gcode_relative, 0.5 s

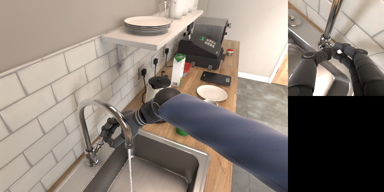R 923 -679 123, 66 -37 -65, -21 -93 31, 0, tips 0 -9 174, 15 4 176, -15 -1 174. Camera 944 -172 659, -28 -77 -57, -94 33 1

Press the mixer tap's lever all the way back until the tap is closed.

G91 G1 X21.5 Y-21.5 Z10.3 A6.5 B6.3 C0.4 S0.0
